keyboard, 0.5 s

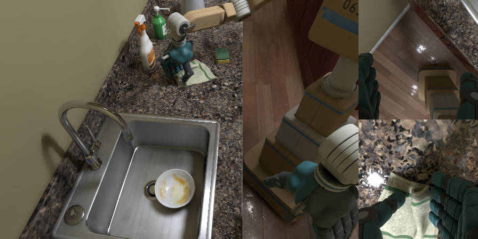R -57 748 915, -6 100 7, -65 -9 76, 48, tips 0 -39 180, 43 35 184, 14 35 184, -14 35 184, -43 35 184. L 252 613 199, 0 100 0, -58 0 82, 156, tips 0 97 180, 43 -93 183, 14 -93 183, -14 -93 183, -43 -93 183. Camera 1650, -6 77 64, 100 8 0

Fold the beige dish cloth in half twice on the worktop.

R> d6 s6 k2 l1 z26 thumb 0 -15 -2 index 0 12 0 middle 0 10 0 ring 0 12 0 little 0 12 0
